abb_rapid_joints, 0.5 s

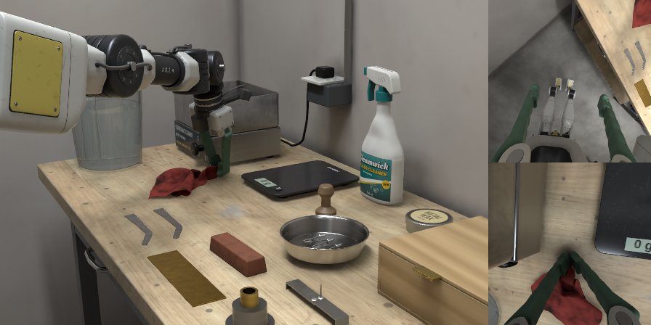R joints 99 8 -1 13 -9 -72 32, 856 -391 922, 24 -3 -97, -49 -87 -9, 1. L joints 162 -1 -104 100 -66 43 -165, 433 -28 1208, 0 0 -100, 0 -100 0, 124. Torso joints 467. Camera -558 -918 1392, 91 30 -29, 31 -95 -3
T_ROB_R: MoveAbsJ [98.9,8.2,-0.5,13.5,-9.4,-71.7,31.8], vmax, fine, tool0;
T_ROB_R: g_MoveTo 1.2;
T_ROB_L: MoveAbsJ [162.4,-0.9,-103.8,100.1,-66.0,42.5,-165.5], vmax, fine, tool0;
T_ROB_L: g_MoveTo 124.0;
Set_torso [466.6];

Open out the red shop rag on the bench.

T_ROB_R: MoveAbsJ [99.0,8.2,-0.5,13.3,-9.3,-71.6,31.6], vmax, fine, tool0;
T_ROB_R: g_MoveTo 0.1;
